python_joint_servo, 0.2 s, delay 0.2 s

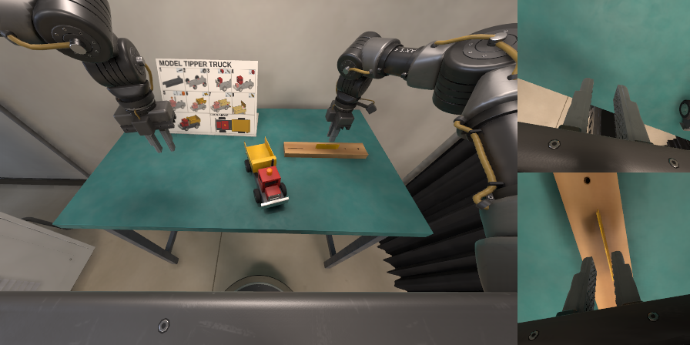R joints 105 19 -121 61 -74 25 41, 655 -282 90, 0 0 -100, -100 1 0, 19. L joints 130 35 -120 115 -72 27 -4, 477 262 200, 0 0 -100, 17 -99 0, 24. Torso joints 705. Base. Head 0 52. Camera 126 1 534, 62 0 -79, 0 -100 0
right.servo_j([1.841, 0.338, -2.114, 1.057, -1.298, 0.436, 0.723])
right.gripper.move(0.019)
left.servo_j([2.270, 0.603, -2.089, 2.005, -1.250, 0.469, -0.069])
left.gripper.move(0.024)
torso.move(0.705)
base.move(0.000, 0.000, 0.000)
head.move(0.002, 0.906)

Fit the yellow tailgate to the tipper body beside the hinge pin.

right.servo_j([1.824, 0.335, -2.117, 1.053, -1.286, 0.422, 0.725])
left.servo_j([2.302, 0.618, -2.130, 2.023, -1.227, 0.476, -0.077])
